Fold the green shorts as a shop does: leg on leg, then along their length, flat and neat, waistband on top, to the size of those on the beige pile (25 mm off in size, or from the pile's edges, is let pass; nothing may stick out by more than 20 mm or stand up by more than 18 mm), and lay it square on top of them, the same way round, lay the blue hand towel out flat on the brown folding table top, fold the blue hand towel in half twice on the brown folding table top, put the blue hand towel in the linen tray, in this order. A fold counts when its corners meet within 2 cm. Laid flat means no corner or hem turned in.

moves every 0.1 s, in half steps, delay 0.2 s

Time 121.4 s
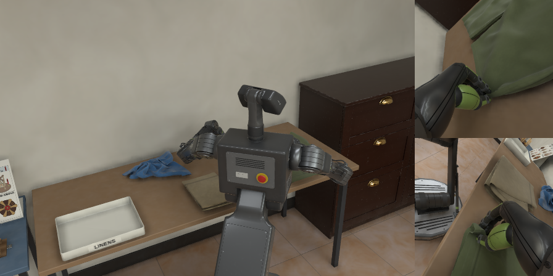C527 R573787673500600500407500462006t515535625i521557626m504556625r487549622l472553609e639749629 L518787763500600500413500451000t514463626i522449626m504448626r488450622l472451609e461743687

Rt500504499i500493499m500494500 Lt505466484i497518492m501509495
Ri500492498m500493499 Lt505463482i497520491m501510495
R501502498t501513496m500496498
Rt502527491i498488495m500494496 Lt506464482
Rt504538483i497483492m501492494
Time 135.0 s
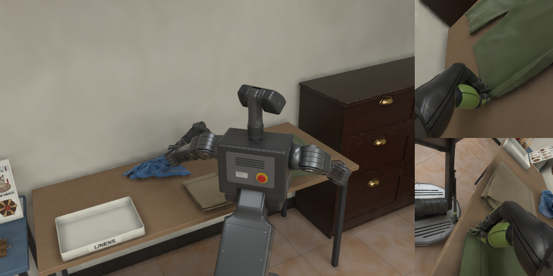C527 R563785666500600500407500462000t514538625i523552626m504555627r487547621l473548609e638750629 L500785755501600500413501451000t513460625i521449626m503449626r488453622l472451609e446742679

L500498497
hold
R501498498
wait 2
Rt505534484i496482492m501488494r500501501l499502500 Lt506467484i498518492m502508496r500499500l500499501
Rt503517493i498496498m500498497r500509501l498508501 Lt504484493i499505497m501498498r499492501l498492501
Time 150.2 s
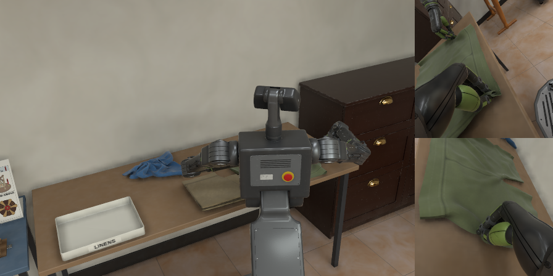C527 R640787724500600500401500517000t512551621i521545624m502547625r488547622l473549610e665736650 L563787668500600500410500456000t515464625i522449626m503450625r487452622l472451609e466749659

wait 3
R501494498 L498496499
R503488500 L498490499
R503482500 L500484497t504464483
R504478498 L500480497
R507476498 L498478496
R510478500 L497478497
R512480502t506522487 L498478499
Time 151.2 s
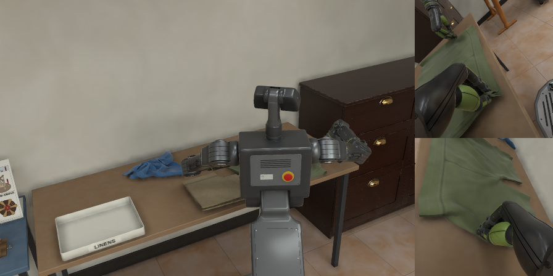C527 R642784724500600500401500517000t512552621i521545624m502546625r488547622l473549610e666734650 L563784668500600500410500456000t515463625i522449626m503450626r487452622l472451609e466748660

R512482502 L501478498
R513484500t503491503i500505501m502504500r500504500l500504500 L503480497
R513486500 L501484498
R510488500t503498501i500501500m502501499 L501488498
R507490501t505521489i498487494m501493496 L500490500
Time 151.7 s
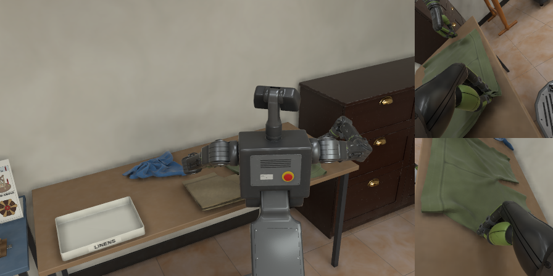C527 R645780724500600499401500517000t513553621i521546624m503547625r488547622l473549610e666732651 L564779668500600500410500456000t515463625i522449626m503450626r487452622l472451609e467746663

Rt505522488
R500496497t504518490i498488494
Rt503510495i498493497m501495498
hold
Rt504510495i499492496m501495497
Rt503508496i498493496m500496497
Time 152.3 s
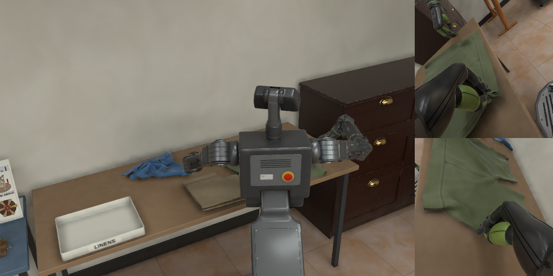C527 R648778725500600500401500517000t514555620i521547624m504549625r488551622l473553610e667731651 L564777668500600500410500456000t515463625i522449626m503450626r487452621l472451609e468746664

Ri498493497
Rt504513493i498490496m501494497
Rt505515492i498489495
Rt504510495i499491496m501495498
Rt504509496i499491496
Ri498493497
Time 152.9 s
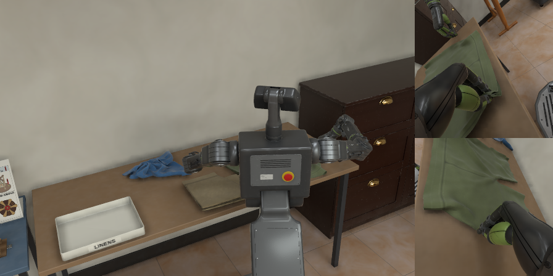C527 R648778725500600500401500517000t513556620i520547624m504550625r488551622l473553610e667731651 L564777668500600500410500456000t515463625i522449626m503450626r487452621l472451609e468746664

Rt504508496
Rt504506497i499493497m501496498
Rt503505498i499494497
Rt503506497
Rt504508496i499493496
Rt504510495i498492496m501495497
Rt504512494i498491496
Rt504514493i498490496m501494497
Rt504513493
Rt504509495i499491496m501494497
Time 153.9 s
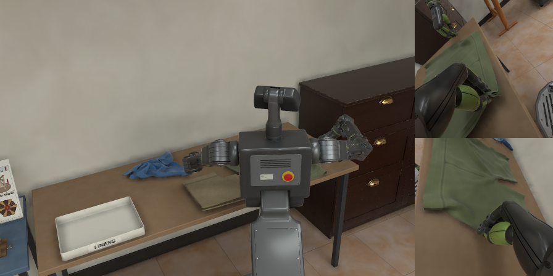C527 R648778725500600500401500517000t514556620i521546624m504549625r488551622l473553610e667731651 L564777668500600500410500456000t515463625i522449626m503450626r487452621l472451609e468746663

Rt505507497i501491496m501494497
Rt505509496i501490496
Rt505511494i499490495m501494496
Rt503507497i498493497m501496498
Rt503505497i499493497
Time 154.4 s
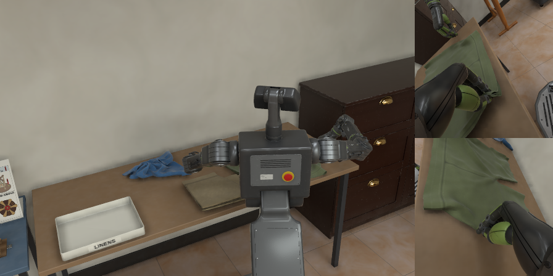C527 R648778725500600500401500517000t514556620i522547624m504549625r488551622l473553610e667731651 L564777668500600500410500456000t515463625i522449626m503450626r487452621l472451609e468746663

Rt505511494i500490495m501493497
Rt504509495i499491496m501494497
Rt504510495
hold
Rt504509495m501495497
Rt504509496
hold
Rt504509495
Rt504507497i499493497m501496498
hold
Rt504508496
Rt503506497i498494497
hold
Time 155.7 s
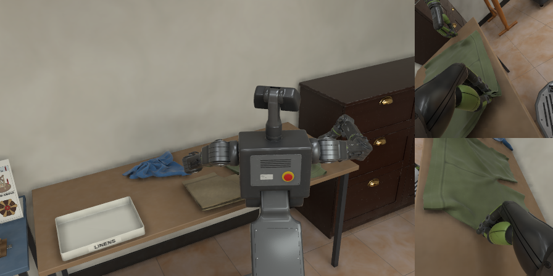C527 R648778725500600500401500517000t514556619i521546624m504549625r488551622l473553610e667731651 L564777668500600500410500456000t515463625i522449626m503450626r487452621l472451609e468746663

Rt503507497i498493497
Rt504510495i499492496m501495497
Rt504509495
Rt504507496i499493496
Rt504511494i498491496
Rt504514492i498490496m501494497
Rt504515491i498489495m501493496
Rt504511494i499491496m501494497
Rt504510495m500495497
Rt503511494m500495497
Ri497492496
Rt503509496i497493497
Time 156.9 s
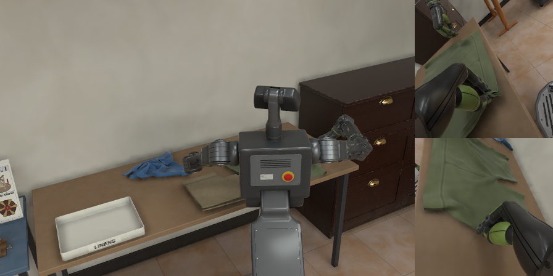C527 R648778725500600500401500517000t514557619i523545624m504549624r488551622l473553610e667731651 L564777668500600500410500456000t515463625i522449626m503450626r487452621l472451609e468746663

Rt503509495
Ri498492496m501496498
Rt503506497i499493496
Rt504508496i499492496
Rt504513493i499490495m501494497
Rt504514492i498490495
Rt504513493
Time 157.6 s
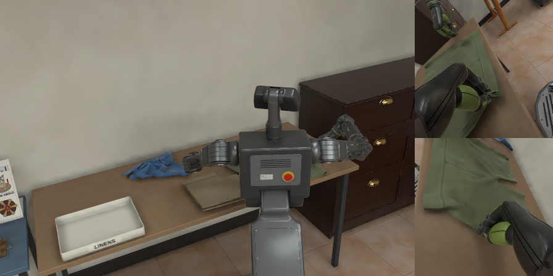C527 R648778725500600500401500517000t514557619i521546623m504549624r488551622l473553610e667731651 L564777668500600500410500456000t515463625i522449626m503450626r487452621l472451609e468746663

Rt504511494i497492496m501495497
Ri497493497
hold
Rt505512494i499491496m501494497
Rt504510494
Rt504510495i499491496m501495497
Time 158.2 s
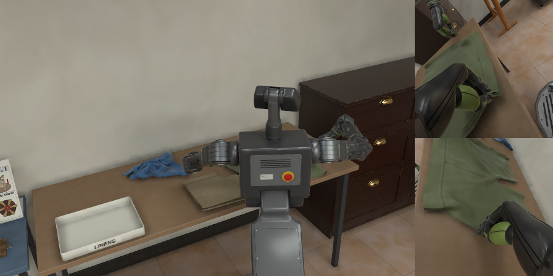C527 R648778725500600500401500517000t513558619i521546624m503549624r488551622l473553610e667731651 L564777668500600500410500456000t515463625i522449626m503450626r487452621l472451609e468746663

Rt505508495i499492496m501495497
Rt504509495i499492496
hold
Rt505513493i499490495m501494497
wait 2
Rt506511494i501491496m502494497
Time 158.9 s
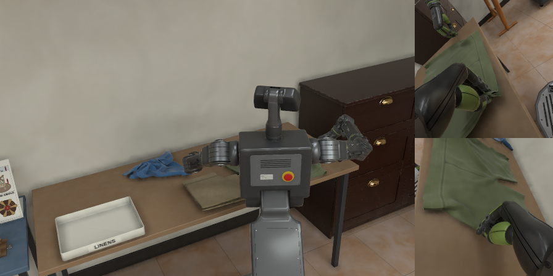C527 R648778725500600500401500517000t513558618i521545623m503549624r488551622l473553610e667731651 L564777668500600500410500456000t515463625i522449626m503450626r487452621l472451609e468746663

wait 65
L497504497
L495510496
L494518495
L494524495
L494526495
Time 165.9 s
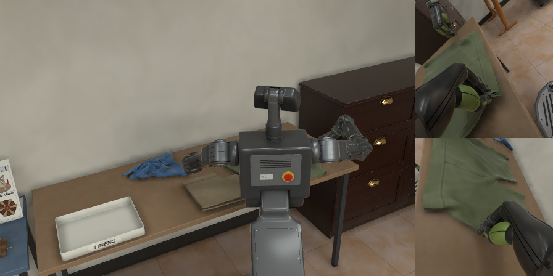C527 R648778725500600500401500517000t512558618i519545623m503549625r488551622l473553610e667731651 L564778668500600500410500456000t515463625i522449626m503450626r487452621l472451609e467746663

L497524495
L498518496
L497512497
L496506499
L498502499
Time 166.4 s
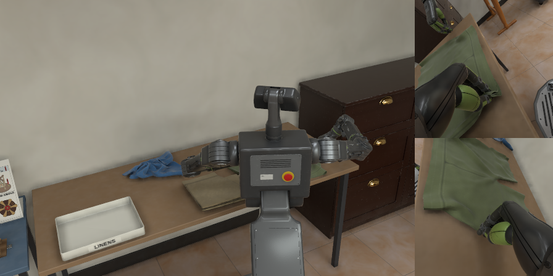C527 R648778725500600500401500517000t512558618i519545623m503549625r488551622l473553610e667731651 L563785667500600500410500456000t515463625i522449626m503450626r487453621l472451609e466749660

hold
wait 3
Lt504467484i497519491m501509495
Lt502480492i499507497m501500498r500492501l499493501
Lt501502498i499490500m501486501r499480502l499482501
Lt500514500i499482501m501482500r500480501l500479501
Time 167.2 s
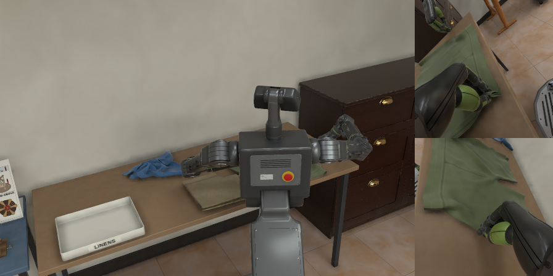C527 R647778725500600500401500517000t512558618i519545623m503549625r488551622l473553610e667731651 L563786667500600500410500456000t515463625i522449626m503450626r487452621l472451609e465749659

Lt500518500i499481499m501485499r501488499l501486500
Lm500490499r501492499l501493499
Lt500505500i500495499l501496499
hold
Li500501500
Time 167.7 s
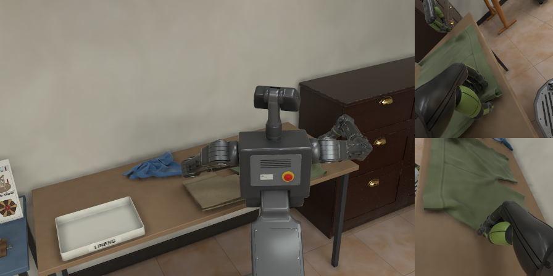C527 R648778725500600500401500517000t512558618i519545623m503549625r488551622l473553610e667731651 L563786667500600500410500456033t515478624i521429626m504430625r488432622l472430610e465749659

Ll500499500
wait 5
R495492496t505510495r500501500l500501500 L498490499t500502500i500498500m500498500r500498500l500498500e499490507
R491486492t504498500i501500499m501502499r500507501l499506500 L497480500
R488478490t503480505i501514502m501513501r499512501l499513500 L498472499
R486476486t501467507i501524503m500522502r499518500l499516500 L500466497
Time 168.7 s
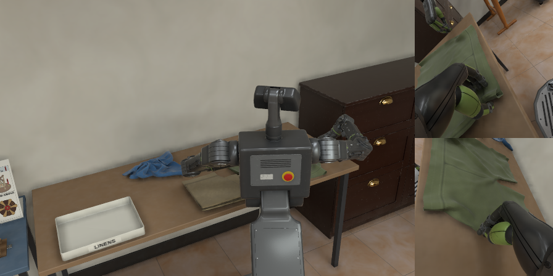C527 R647778724500600500401500517000t512558618i519545623m503549625r488551622l473553610e667731651 L563785667500600500410500456037t515479624i521428625m504427625r488427622l472425609e465749660

R483476483t502468507i501528504m500517502r500514500l500516500 L497462500
R478478482500498500500i501526505m500513502r501510499 L495462503
R477480481500496500500t501469509m500510501 L483464515
R475484480500496500500t502481503i500511501m501507500 L470464527
R472486477500494500500r500501500 L453466539
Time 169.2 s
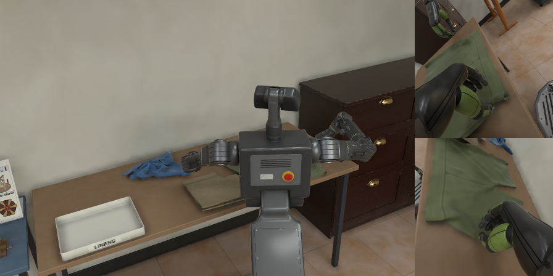C527 R643772721500600500401500516018t514534623i521567625m503566625r487571622l472574610e670730648 L562776668500600500410500456039t515480624i521427625m504426625r488426622l472425609e466745663

R472486474500494500500 L440466549
R470488473500494500500 L431468563
R469492472500494500500e504512488 L428470570
R466494472500494500500 L431474573
R463492473500494500500 L435480576
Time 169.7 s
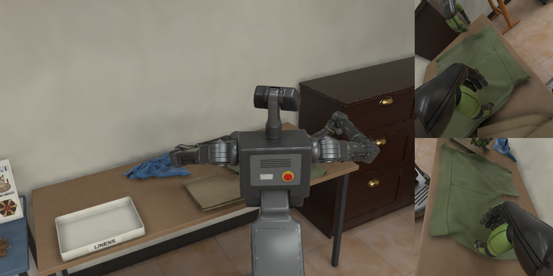C527 R635769714500600500401500511035t514522624i521572625m504572625r488573622l472574610e672731644 L548767682500600500410500456039t515480624i521427625m504426625r488426622l472425609e453734661

R460490470499494502500 L444490573
R456492469499492502500 L450496568
R452496464502488501500 L452500569500498500500
R450500460500486500500 L453502570500496500500
R446502456500486500500 L451506573502496501500e501490506
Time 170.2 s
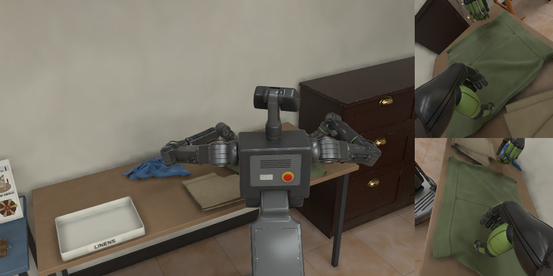C527 R626768708500600500400500505036t514522624i521572625m504572625r488573622l472574610e673733641 L533764700500600500410500456039t515480624i521427625m504426625r488426622l472425609e444726656

R440500456500484500500 L450508578
R438500452499484502500 L454504576502498501500
R435498450499486502500 L459500572500496500500
R435500450500486500500 L463502568
R435500450500486500500 L465506565502496501500
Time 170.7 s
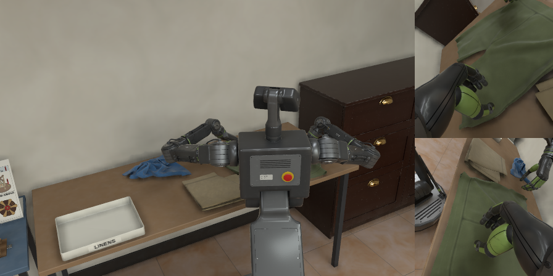C527 R609768695500600500401500490036t514522624i521572625m504572625r488573622l472574610e672735640 L519766723500600500411500453039t515480624i521427625m504426625r488426622l472425609e446724658

R437500457499486502500 L471506559
R439502464499488502500 L474506551
R438502465500488500500 L478508546
R438504465500490500500 L477512544
R439510464502490501500 L478514539
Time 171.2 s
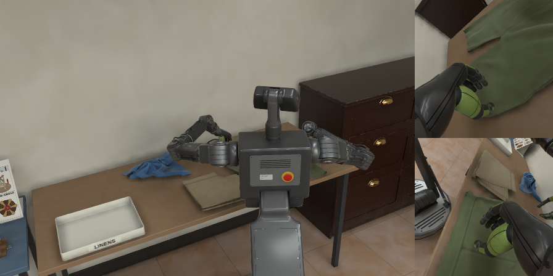C527 R591769683500600500403500477036t514522624i521572625m504572625r488573622l472574610e668739644 L510768740500600500413500451039t515480624i521427625m504426625r488426622l472425609e452725664

R439514464502490501500 L480516538
R441518465500490500500 L482518535
R442522463499490502500 L483520530
R447522467499492502500 L487520526
R453520469500494500500 L492518519
